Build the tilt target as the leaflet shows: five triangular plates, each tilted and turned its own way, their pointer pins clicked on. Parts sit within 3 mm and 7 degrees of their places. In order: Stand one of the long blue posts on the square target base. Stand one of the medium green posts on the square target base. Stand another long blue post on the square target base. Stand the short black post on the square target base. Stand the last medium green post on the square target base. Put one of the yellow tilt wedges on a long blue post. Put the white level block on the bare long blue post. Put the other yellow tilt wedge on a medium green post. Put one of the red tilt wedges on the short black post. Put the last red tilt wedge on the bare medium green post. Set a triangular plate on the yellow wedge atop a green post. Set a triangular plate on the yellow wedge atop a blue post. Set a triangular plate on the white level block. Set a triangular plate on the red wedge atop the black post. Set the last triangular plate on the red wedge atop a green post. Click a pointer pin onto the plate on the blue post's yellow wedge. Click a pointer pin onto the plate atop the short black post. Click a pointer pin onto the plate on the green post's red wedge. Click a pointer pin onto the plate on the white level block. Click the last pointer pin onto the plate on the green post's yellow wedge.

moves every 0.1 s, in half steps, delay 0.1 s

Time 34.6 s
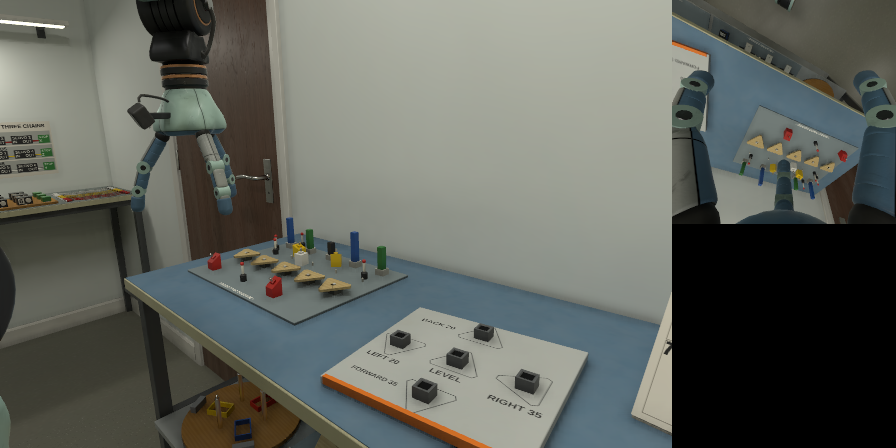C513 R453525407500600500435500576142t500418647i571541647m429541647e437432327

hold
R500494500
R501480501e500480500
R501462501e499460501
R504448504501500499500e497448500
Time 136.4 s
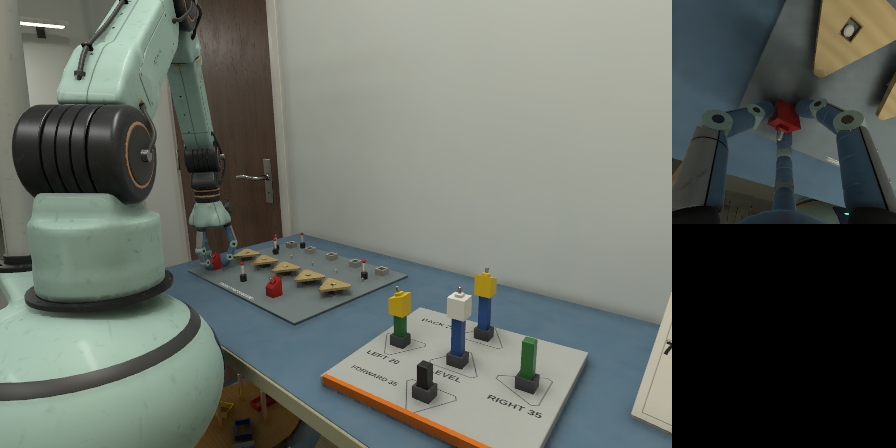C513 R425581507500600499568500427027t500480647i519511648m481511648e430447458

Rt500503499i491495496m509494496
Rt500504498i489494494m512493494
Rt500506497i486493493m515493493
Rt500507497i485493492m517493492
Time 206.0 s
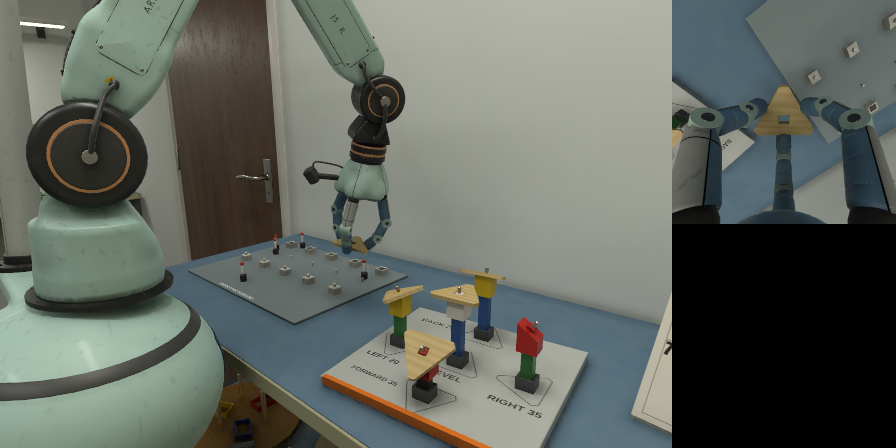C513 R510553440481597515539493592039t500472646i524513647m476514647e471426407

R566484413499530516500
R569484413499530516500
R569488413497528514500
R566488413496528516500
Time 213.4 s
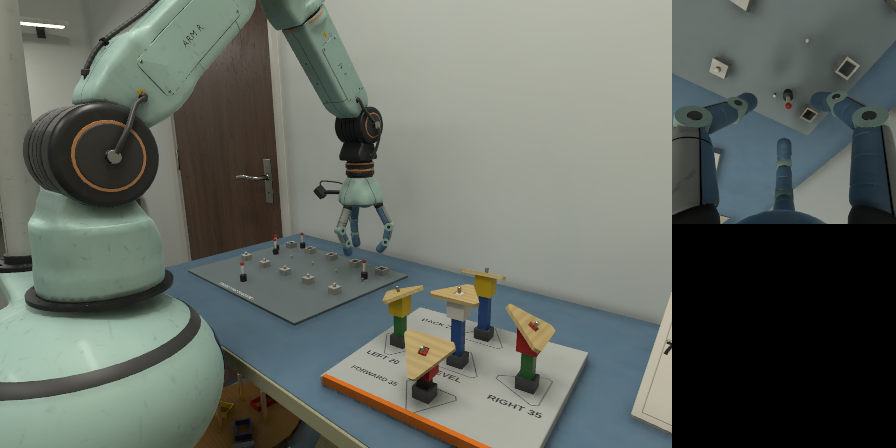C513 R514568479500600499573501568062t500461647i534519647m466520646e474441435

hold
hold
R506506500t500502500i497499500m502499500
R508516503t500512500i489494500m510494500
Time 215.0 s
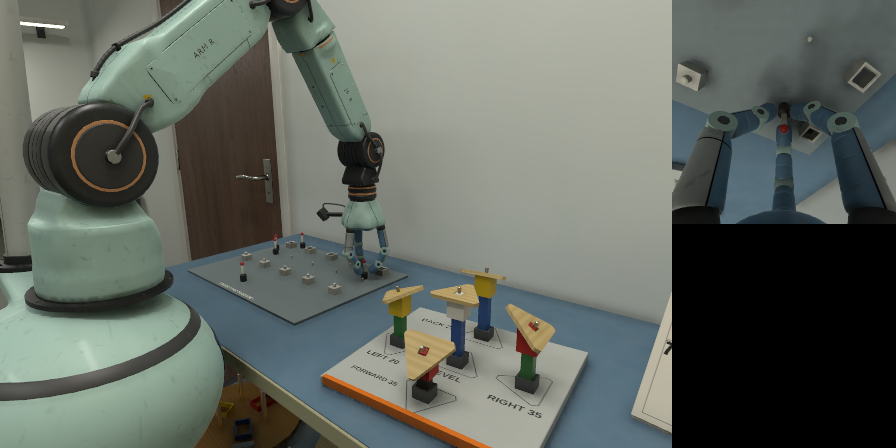C513 R515579479500600500573500568013t500486647i513507647m487508647e478448439

hold
Rm504498499
Ri497499499m502498499
Rt500501500i496498498m504497499
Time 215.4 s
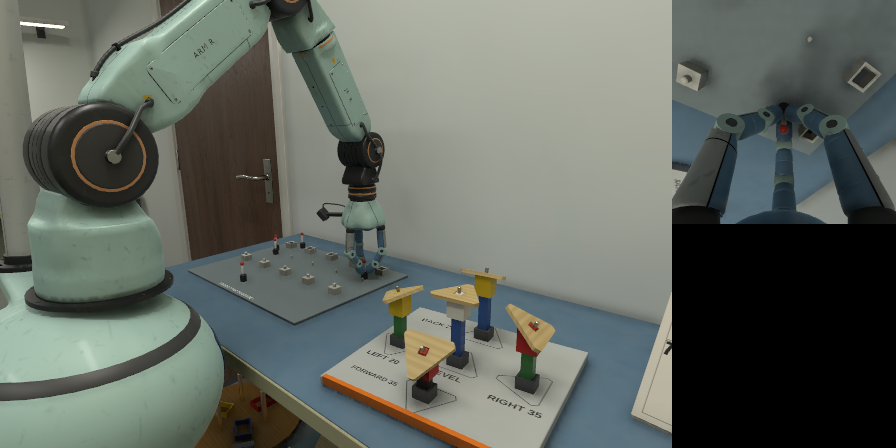C513 R515579479500600500573500568004t500489647i509505648m492505647e478448439

Rt500502500i495498497m505497498
Rt500503499i494498496m506496497
Ri493498495m507497495
Rt500504498
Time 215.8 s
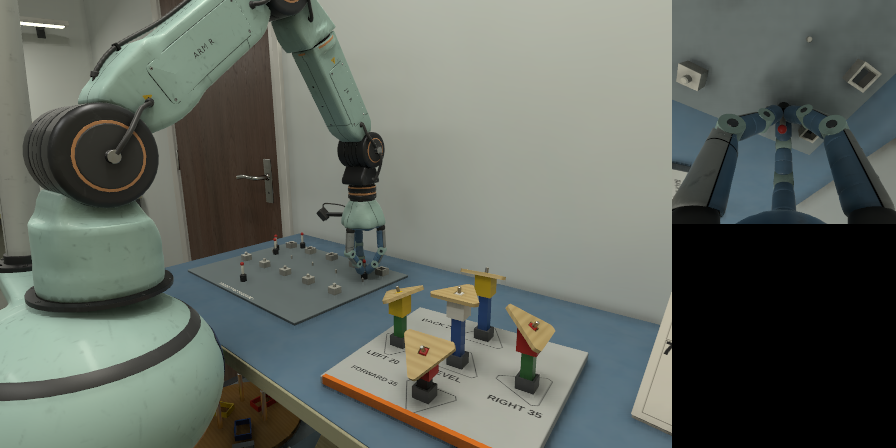C513 R515579479500600500573500568002t500490647i508504647m492504647e478448439

hold
R500498500
R500486500
R500472500
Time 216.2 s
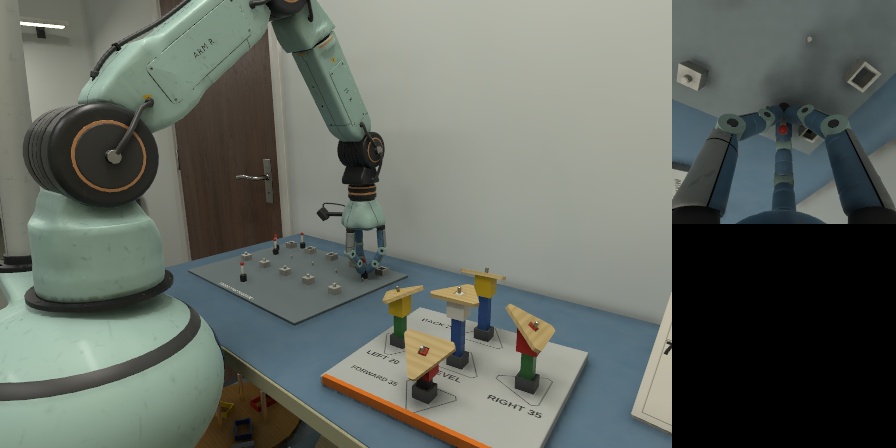C513 R515578479500600500573500568002t500490647i508505646m492504646e478448439

R500460497
R504454490499500501500
R520454472497498503500
R534458452496498504500
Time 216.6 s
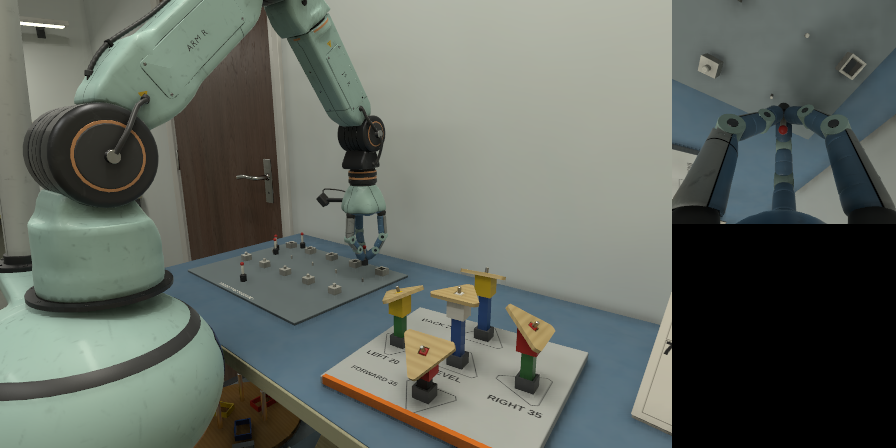C513 R516569478500600499573501568002t500490647i508505646m492504646e476443436

R542466435492496506500
R548470423487496507500
R553472421486496509500
R556472421487494507500
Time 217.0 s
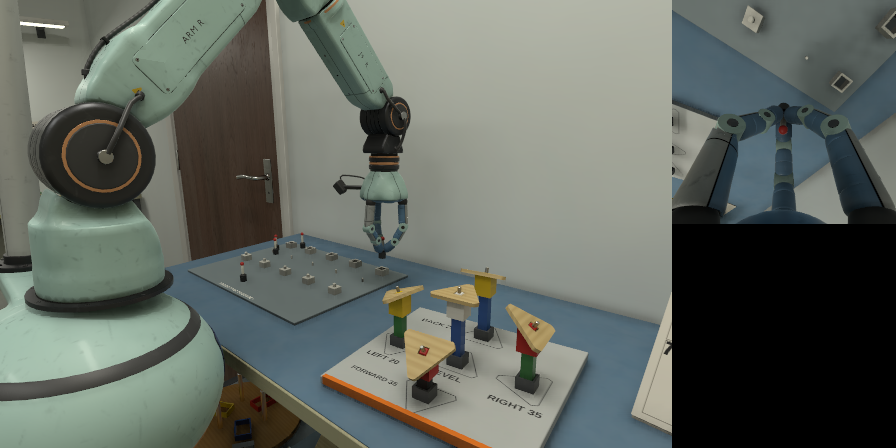C513 R525562463495600493571508570002t500490647i508505646m492504646e479440428

R553470418487494507500
R555468416486496509500
R556468418487496510500
R556470421489494509500
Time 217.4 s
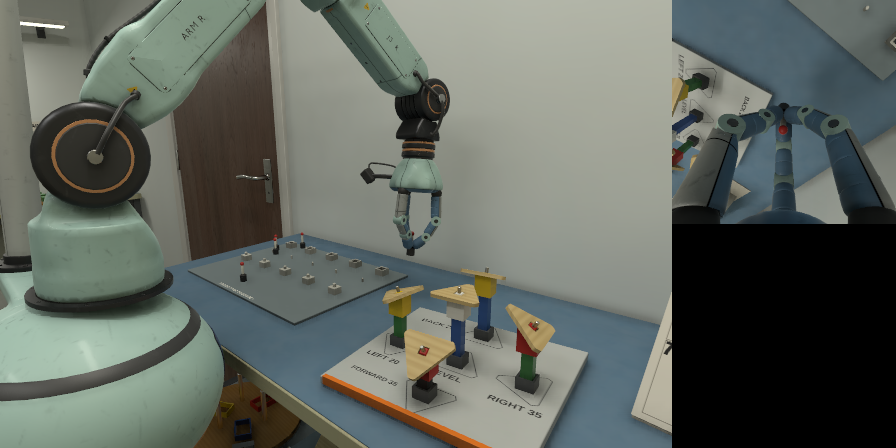C513 R537555445489598484567519571002t500490647i508505646m492504646e484440421

R555472419487494507500
R553474421487496507500
R555474419486496509500
R553474421489496509500
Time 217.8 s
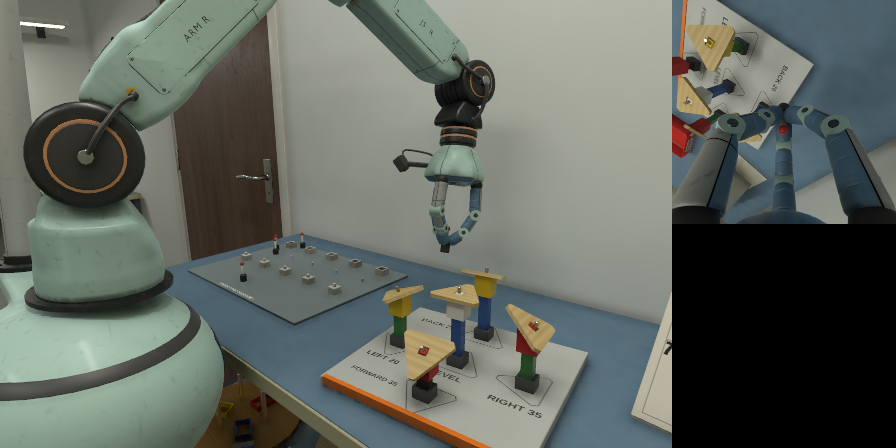C513 R549549427484596476563529572002t500490647i508505646m492504646e490442414

R546480428490496507500
R538490436493496504500
R524506456496498501500
R513518473
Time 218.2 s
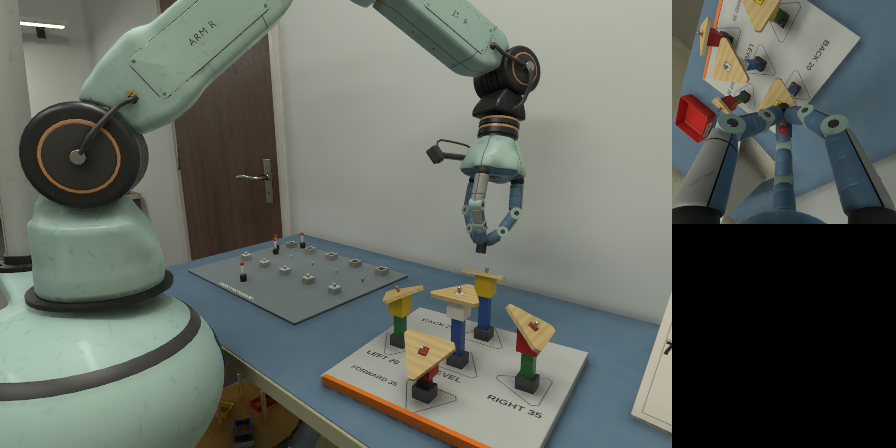C513 R558545411480593470560536572002t500490647i508505646m492504646e496446409

R504514487497500500500
R500506497
hold
hold
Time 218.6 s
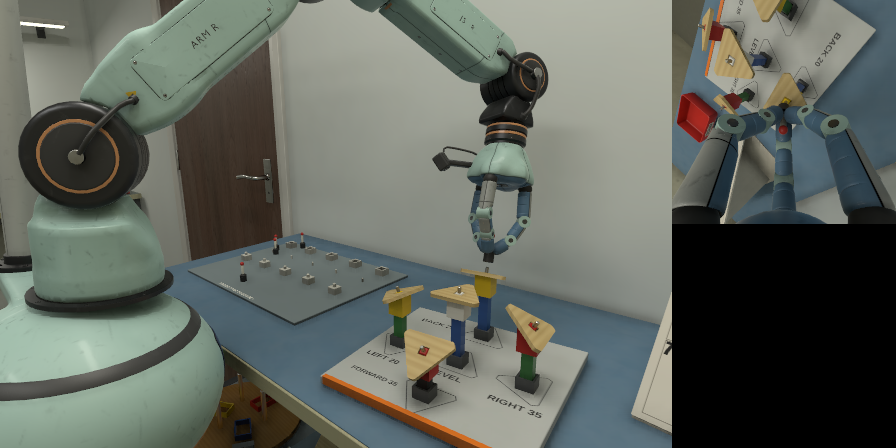C513 R559548409479593469560537571002t500490647i508505646m492504646e498448408

R501504501
R501510501503500500500
hold
R500504500501500501500
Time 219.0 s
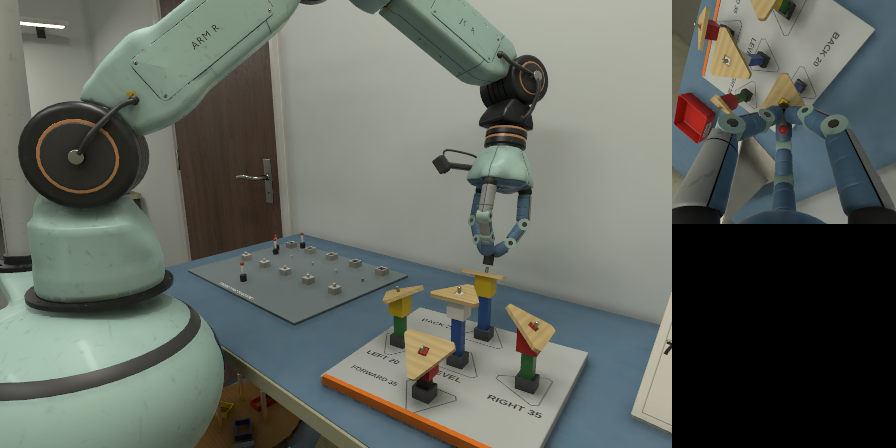C513 R559549409480593470560536572002t500490647i508505646m492504646e498448408

hold
R500500500
hold
R499500499
hold
R499502499
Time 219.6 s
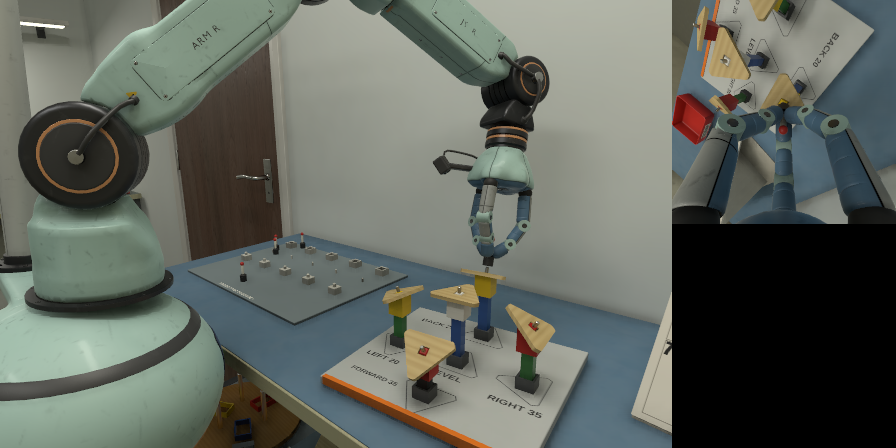C513 R559549409479593470559536572002t500490647i508505646m492504646e499448408

R499504499
R499506499
R499506499
hold
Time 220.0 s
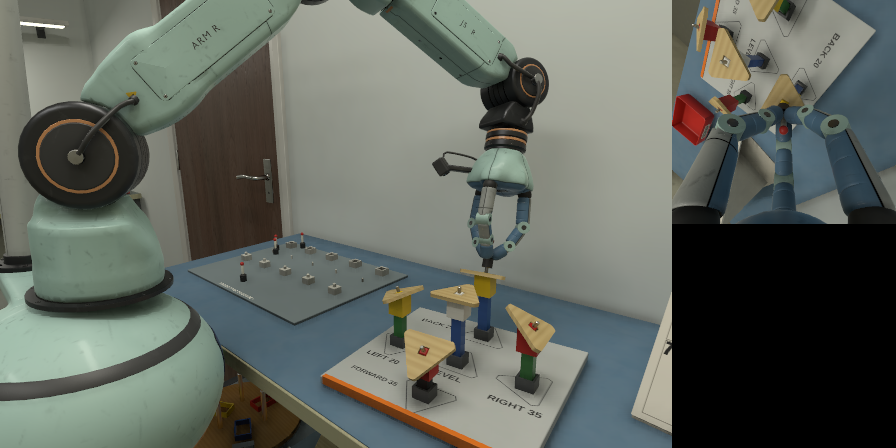C513 R558550409479593470559536572002t500490647i508505646m492504646e499448408

hold
hold
R497506497503500497500
R493508493507500496500
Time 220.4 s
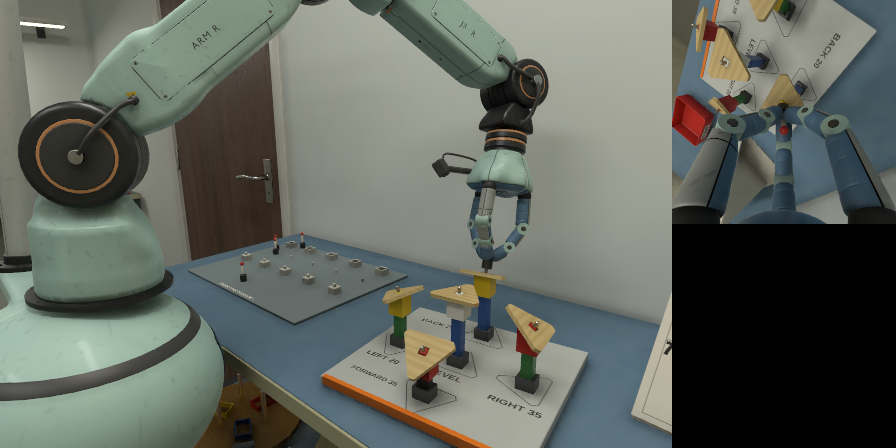C513 R558550409479593470559536572002t500490647i507505646m492504646e499449408

R490510490508500494500t500499500i499499501m501500500
R493512490507500493500i499498502m501499501
R494514492504500496500m502499501
R496516493504500499500i498497501m503499501
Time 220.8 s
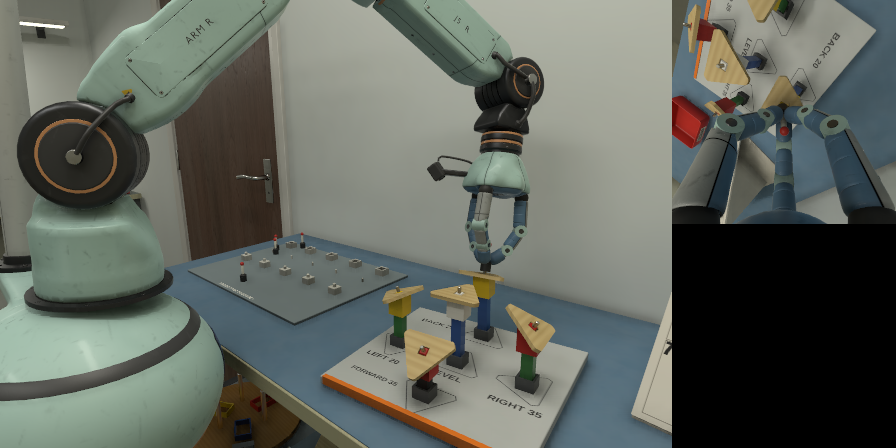C513 R557551408483595475561530573003t500490646i508505647m492504647e496445406

R494514494t500501501i498497500m504499500
R494514494t500502501i498498499m504499499
hold
hold
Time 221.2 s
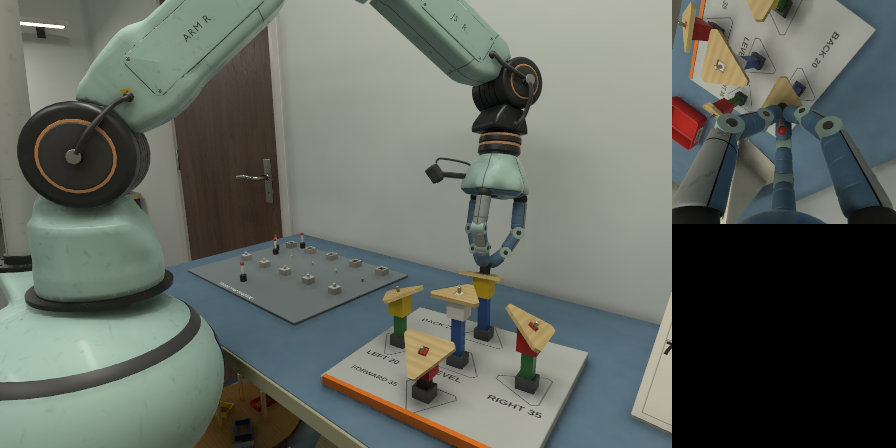C513 R557552407484596476561528574002t500489648i507504648m492504648e496444405

R500512500496502504500t500501498i500500497m501500497
R504510507492502509500t500501497i501501498m500500497
R506506508490500510500t500502496i501501497
R507500507492500506500t500503497i500500498m502499498
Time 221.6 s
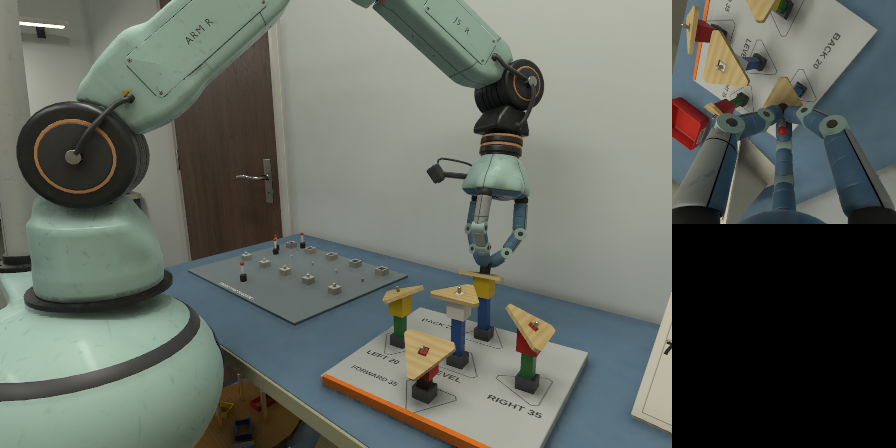C513 R557552408482595474561532573003t500489646i508504646m492505646e497446406

R506496506t500504499i498499500m503498499
R503494503t500504501i497498501m504497500
hold
R500498500
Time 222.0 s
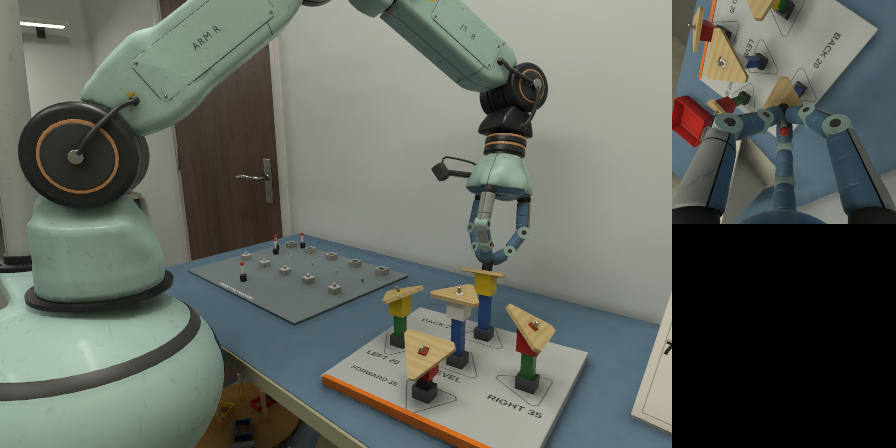C513 R558551409479593470560536571003t500490646i508505646m492505646e499449408

hold
hold
R499504499
R499506499
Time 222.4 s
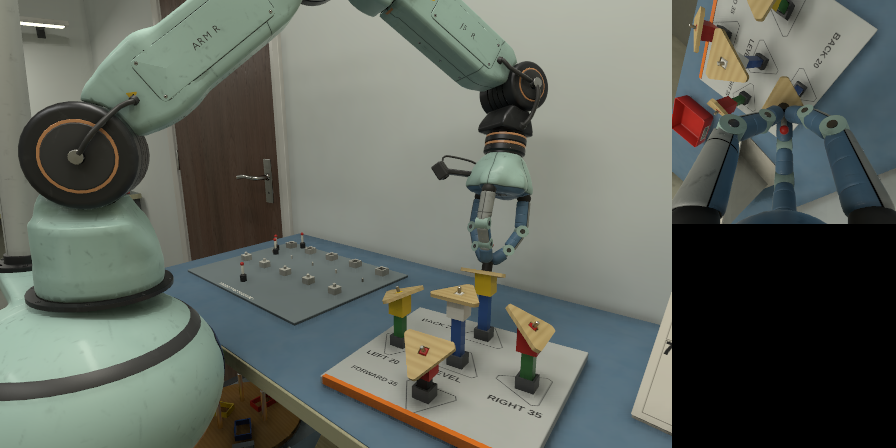C513 R558551409479593470560536571003t500491647i508505647m492505647e499449408

hold
Rt500499499i499499499m501498499
Ri498498499m502497498
Ri497497498m502497497
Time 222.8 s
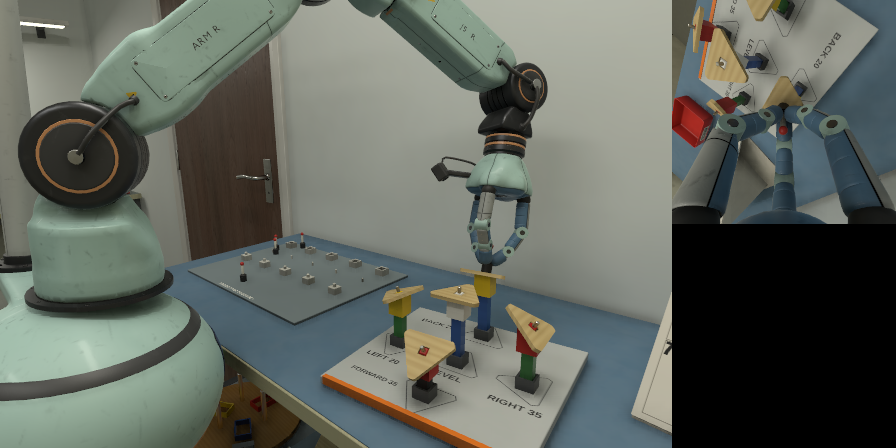C513 R558552409479593470560536571003t500489647i508505647m492505647e499449408

Rt500502498i496497498m503497497
Rt500504498i495498498m504497497
Rt500503499i497499499m503498498
Rt500501500i499500500m501500500
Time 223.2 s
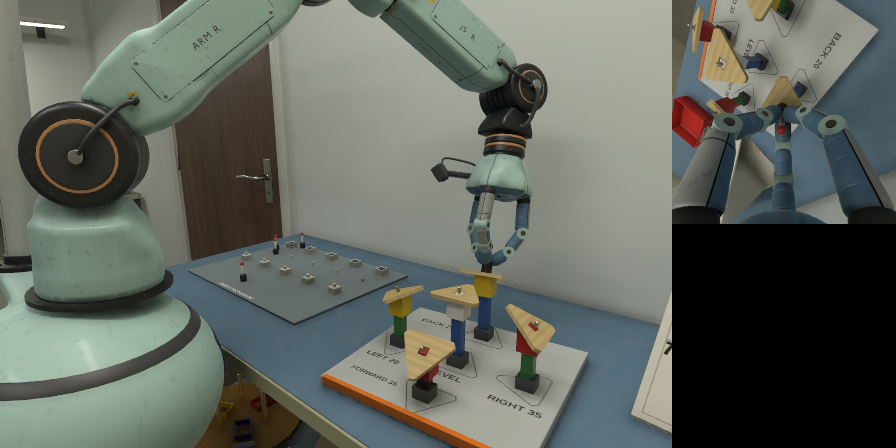C513 R558552409479593470560536571003t500489646i507503647m492503646e499449408

Rt500498500i502501500m499501500
Rt500496500i504502500m497502500
Rt500494500i506504500m494503500
Rt500489500i513508500m488507500
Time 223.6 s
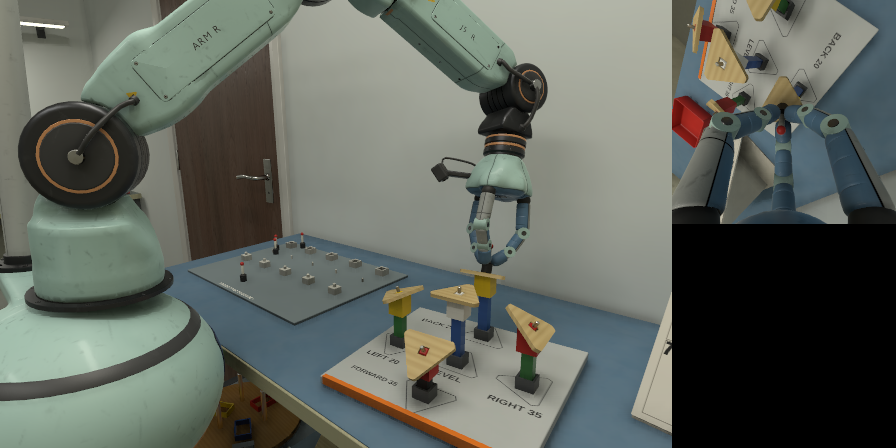C513 R558552409479593470560536571008t500486647i509505647m490505646e499449408

hold
Rm493505500
Ri503502500
R501496501
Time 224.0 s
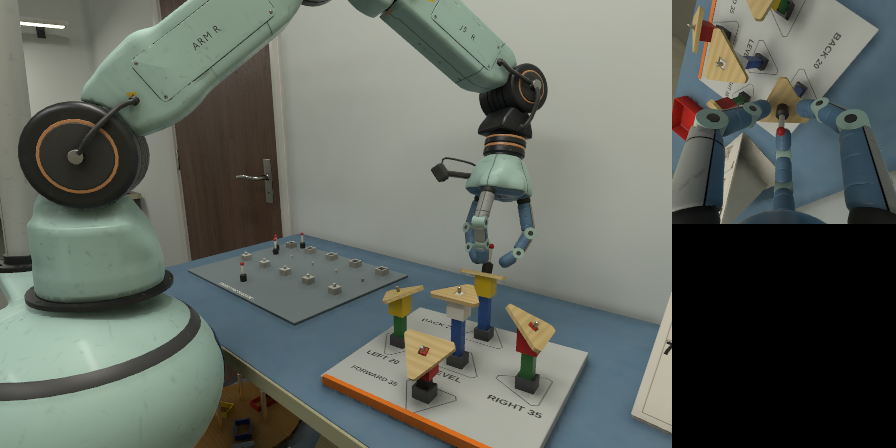C513 R558552409479593470560536571031t500476647i521512647m480511646e499449408

R504482504
R506466508
R507454513
R499450516
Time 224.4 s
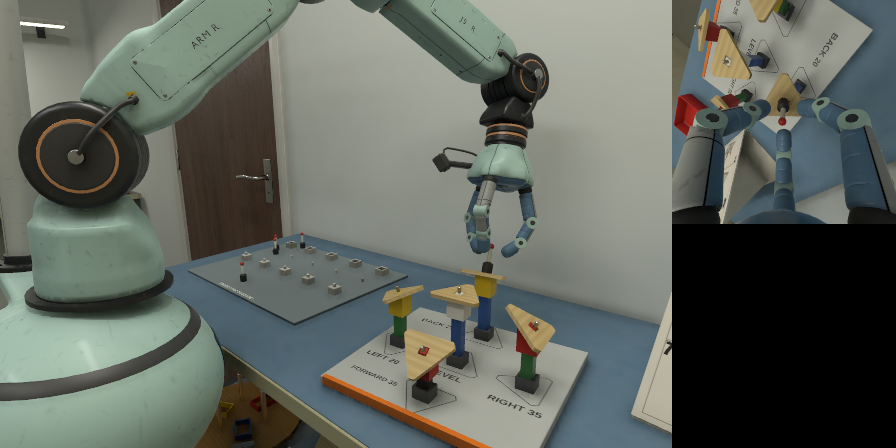C513 R559547410479593470560536571032t500476647i521512647m479512646e498448408

R475458523
R451474533503500500500
R427492546504502499500
R414508553504504496500
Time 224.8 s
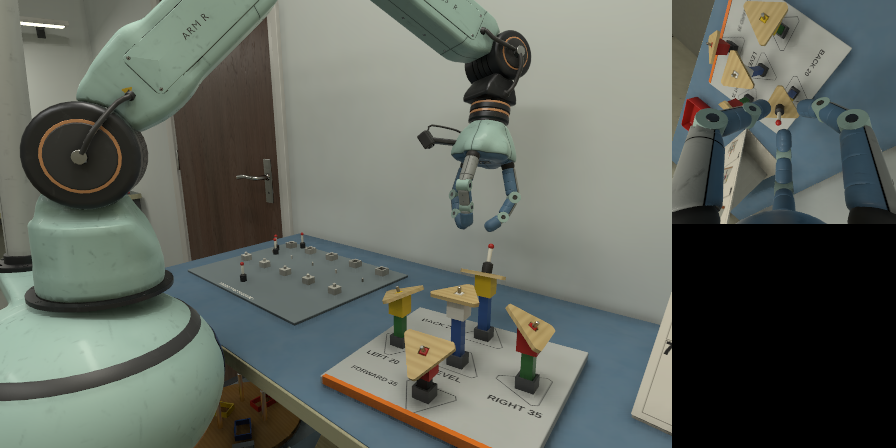C513 R552539416480594471560535572032t500476647i521512646m479512646e492442409

R410516557506502494500
R411520558508502494500
R410520557510504496500
R406522556508504494500
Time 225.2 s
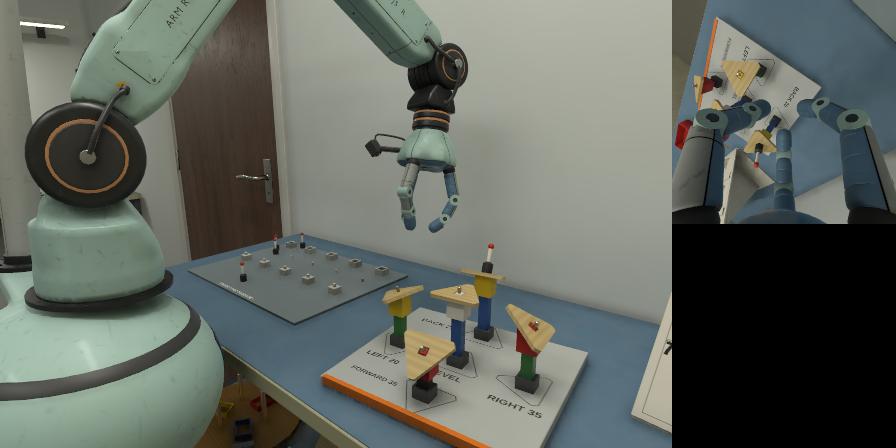C513 R533543429484596476563529572032t500476647i521512647m479512646e480434412

R404522554507504496500
R406522553507504496500
R408520553510504496500
R413518554510504496500
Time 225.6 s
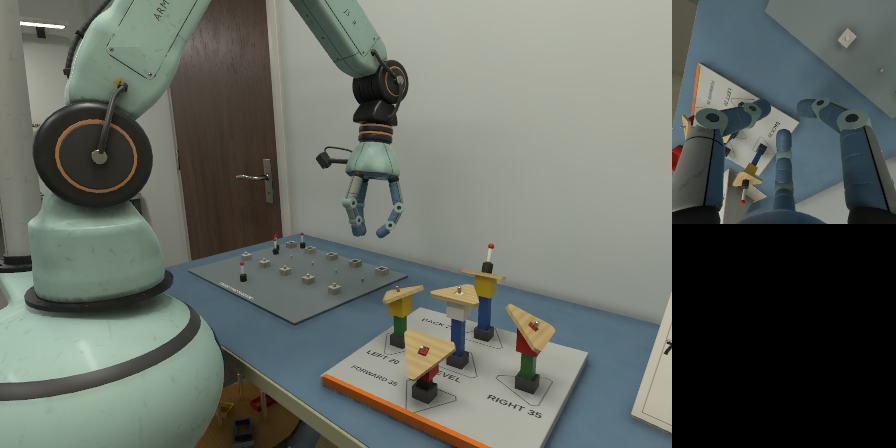C513 R512548441488597481566522572032t500476647i521512647m479512646e470428415

R413520554507504496500
R410524554507504496500
R408524556510502496500
R408522556510502496500
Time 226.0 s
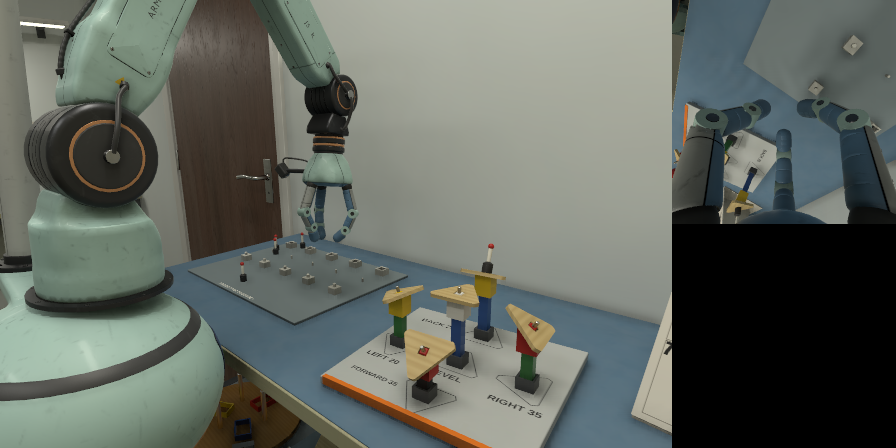C513 R493553453492599487569515571032t500476647i521512647m479512646e461425418

R410522554510504496500
R411526556510504496500
R413526557510504496500
R413524557508504497500
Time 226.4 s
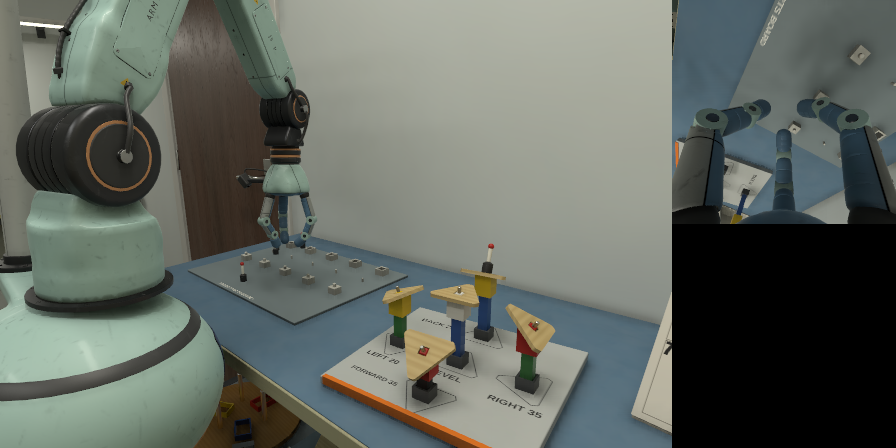C513 R474558465496600493571508570032t500476647i521512647m479512646e453425423

R411522556508504497500
R413522554507502496500
R421526551506502497500
R435530546
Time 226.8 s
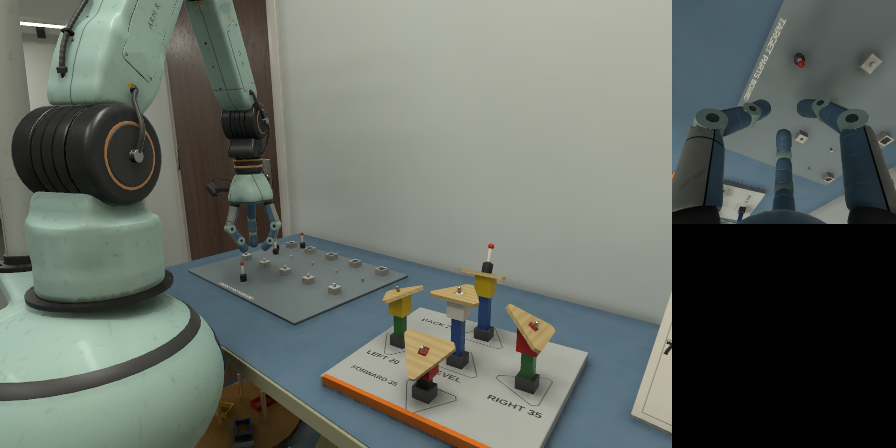C513 R455563477500600498573502568032t500476647i521512647m479512646e446427431

R459532530503500500500
R480528514
R493516504
R499506501501500501500
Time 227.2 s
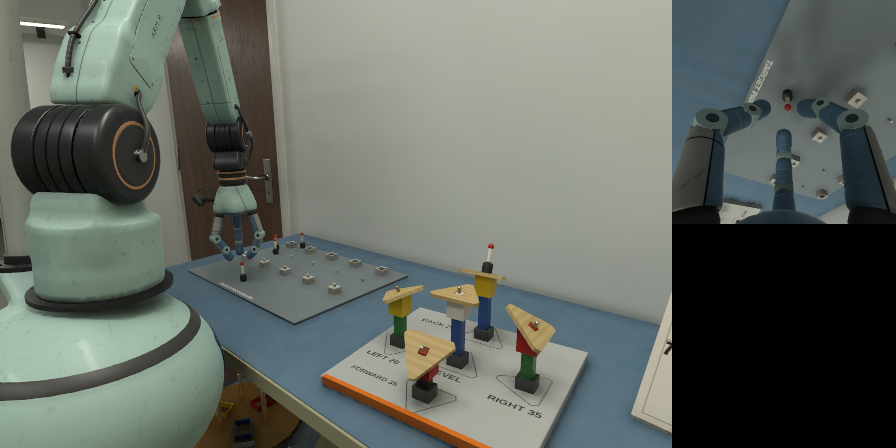C513 R447569482500600499573500568032t500476647i521512647m479512646e442431439

hold
hold
R503508503
R503518506
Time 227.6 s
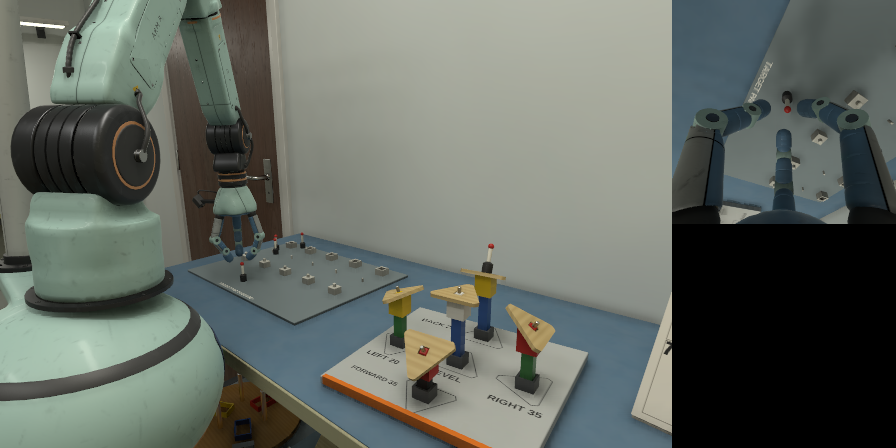C513 R447569483500600500573500568032t500476647i521512647m479512646e442431439

R503530506
R501536504
R500534503
R500526500
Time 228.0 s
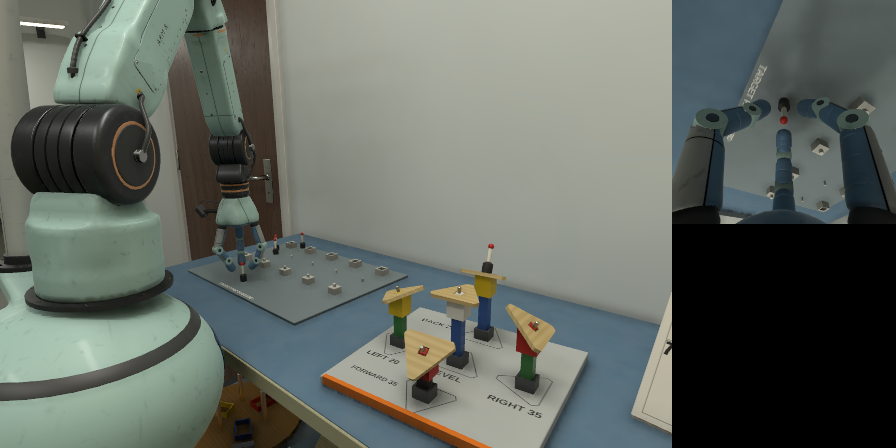C513 R448576484500600499573501568032t500476647i521512647m479512646e443435444

R500514500
R500504500
hold
hold
Rt500515500i491495501m509495501
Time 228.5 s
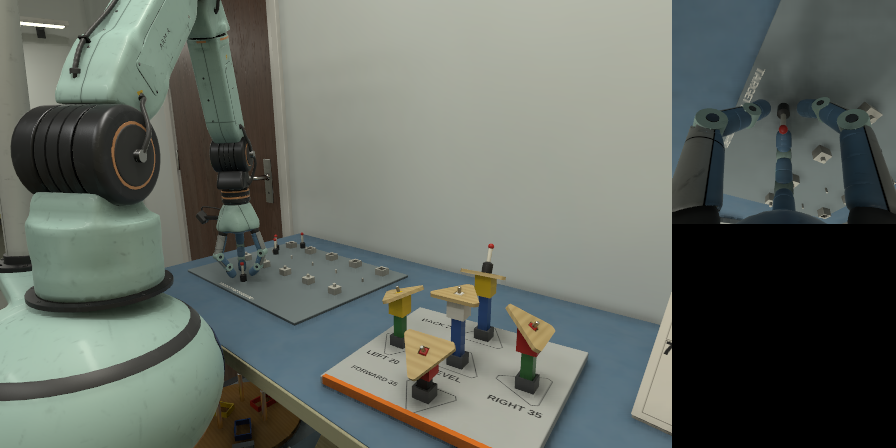C513 R448579484500600500573500568032t500476647i521512647m479512646e444437447

hold
Ri491495501m509495501
Ri491495499m509495499
hold
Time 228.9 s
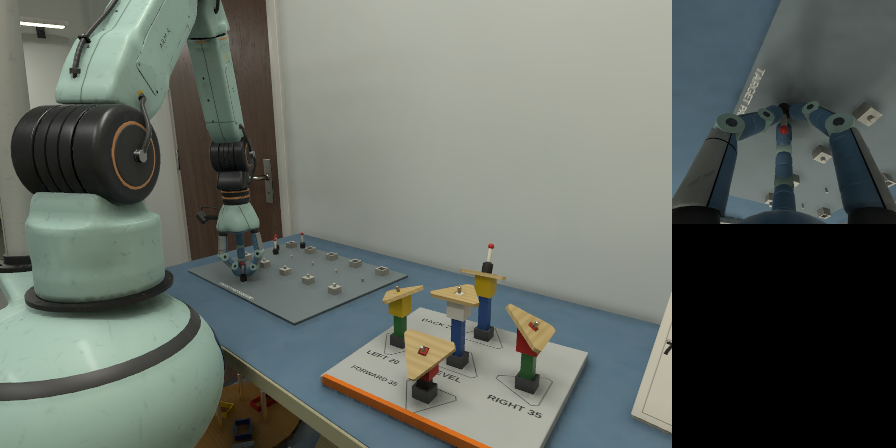C513 R448579484500600500573500568010t500490647i512507648m488507648e444437447

hold
Ri497499499m503498499
Ri495498498m505498498
Ri494498497m506497498
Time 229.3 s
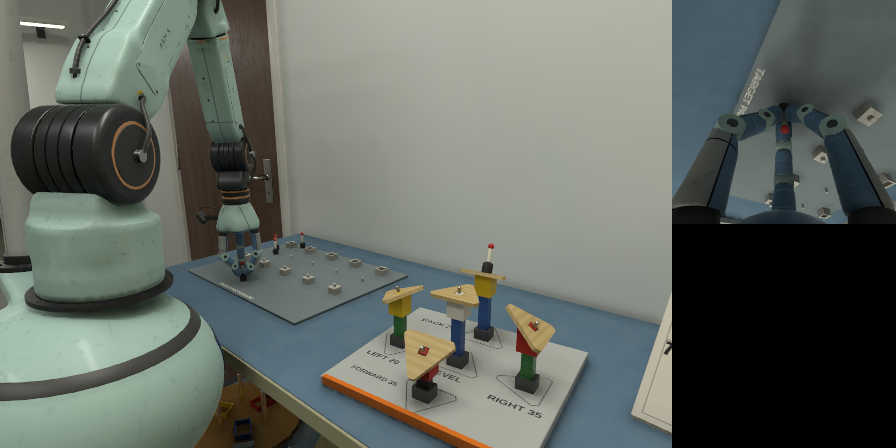C513 R448579484500600500573500568004t500490647i509505647m491505647e444437447

Ri493497496m507497497
Ri492497496m508497496
Rt500501499i491497495m509497495
R500498500
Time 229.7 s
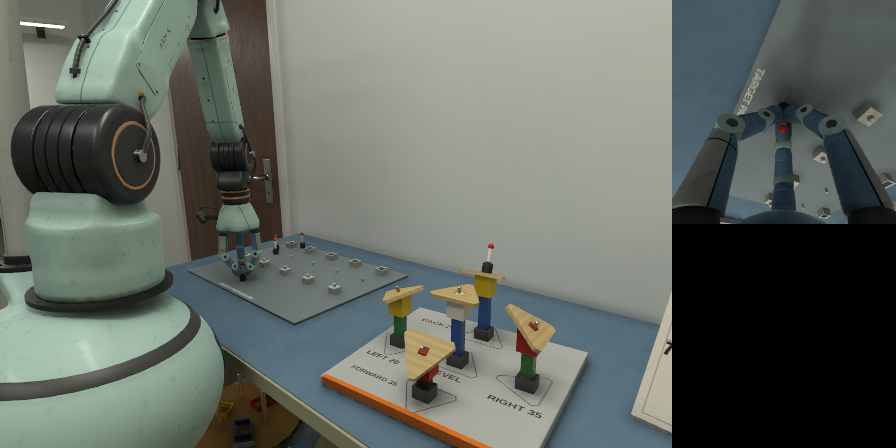C513 R448579484500600500573500568002t500489647i508504647m492504647e444437447

R500486500
R501470499
R503456494
R510452484
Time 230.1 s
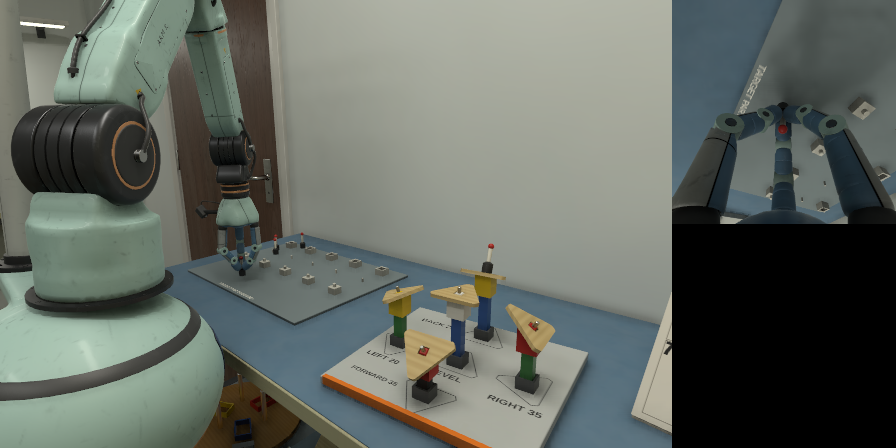C513 R448574483500600500573500568002t500489647i508504647m493503647e443435444

R532454467501500499500
R556462449503500497500
R576468437506498494500
R586474436507498493500
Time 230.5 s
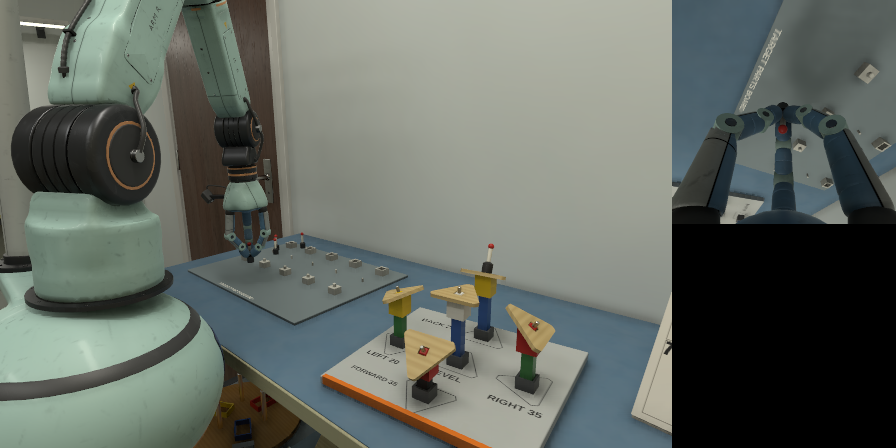C513 R456565475501600502573498568002t500489647i508503647m493503647e445428433

R592474439508498491500
R592472444508498491500
R594470444507498490500
R593474443507498490500
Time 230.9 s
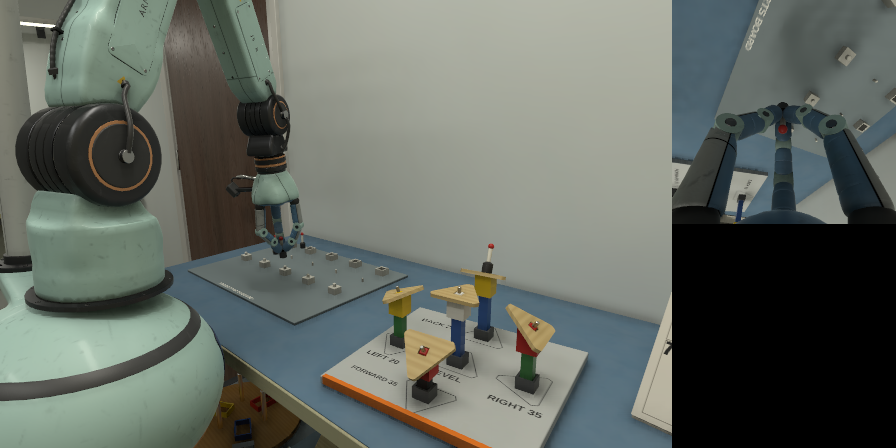C513 R476559462506599509572489569002t500489647i507503647m493503647e450422419

R593476440507498490500
R590474437508498489500
R586472433508498489500
R580472427508498489500
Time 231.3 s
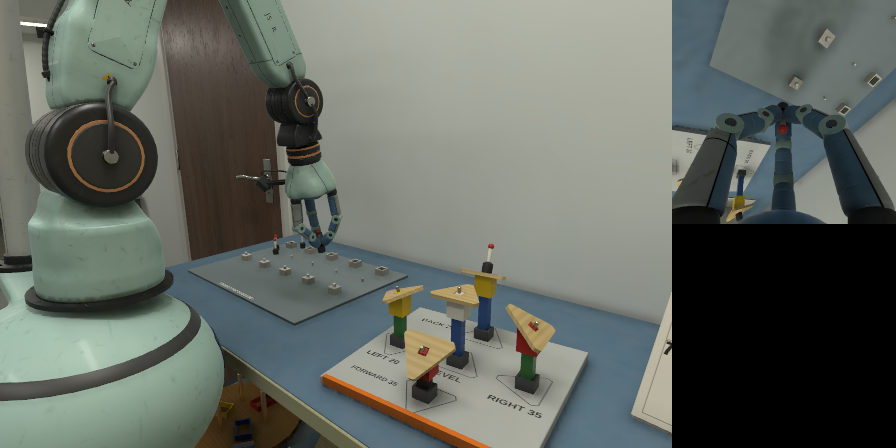C513 R495553449513598516569480569002t500489647i507503647m493503647e452419408

R576472423508498489500
R573470418508496489500
R563470411508496489500
R553472404508498489500
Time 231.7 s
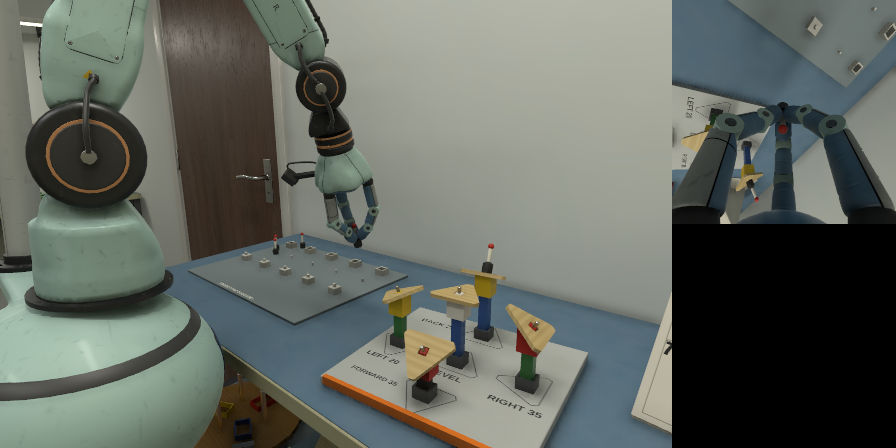C513 R511546432519595523566470569002t500489647i507504647m493503647e451417399

R541476399508498489500
R533478395508498489500
R524482391508498491500
R516484390508498491500
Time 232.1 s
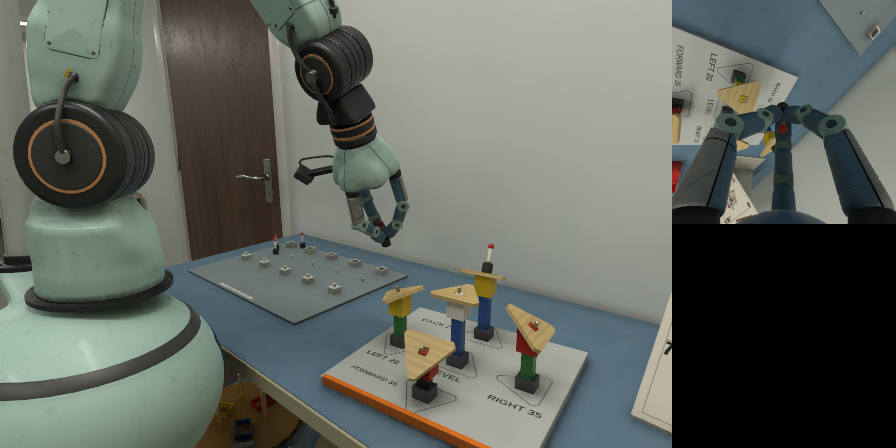C513 R520541410526591531562460568002t500489647i507503647m493503647e449416392

R512488391507498490500
R509490391507500490500
R507498388507500490500
R505508390507498490500
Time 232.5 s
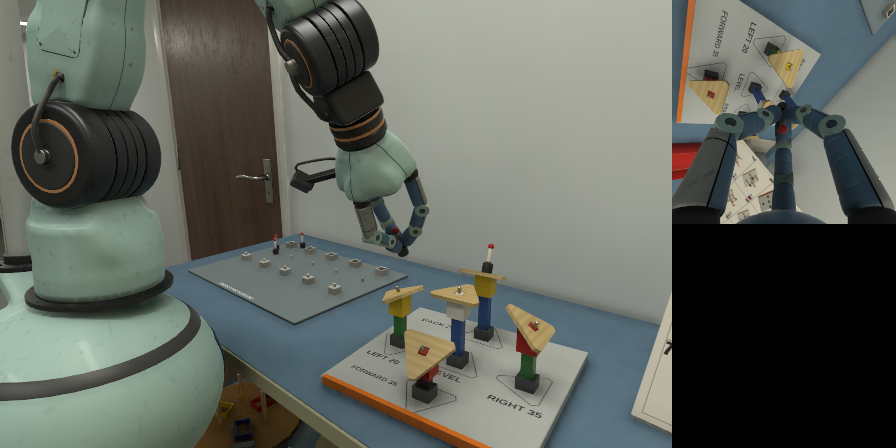C513 R522538387532587537558451565002t500489647i507503646m493503647e450416385

R505528398508498491500
R504550414507498493500
R501572445504500493500
R497582472503500494500
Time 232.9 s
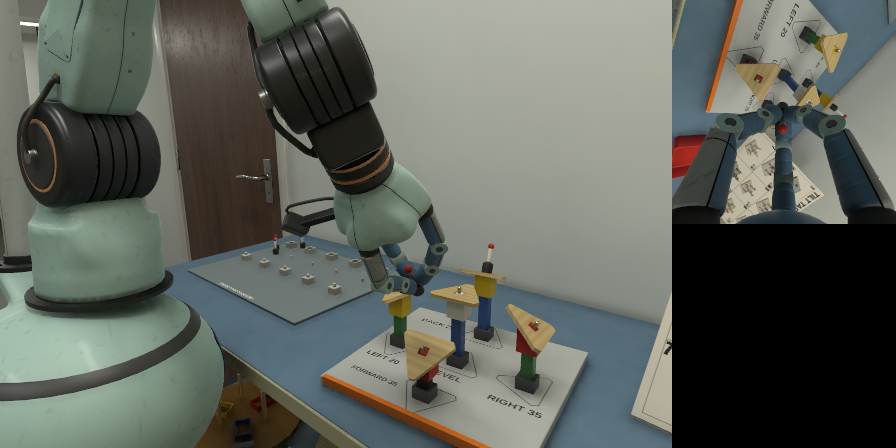C513 R523545367537582543553443563002t500489647i507504646m493503647e461420372

R497572492
R501550501
R501528504
hold
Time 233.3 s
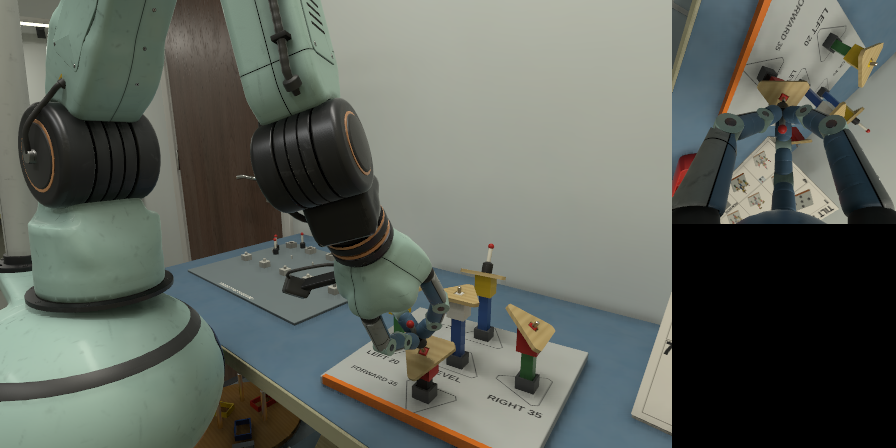C513 R523559365538581544552442562002t500489647i507504646m493503647e473428362

R499500501500500500500
hold
hold
R501502504
R503504508
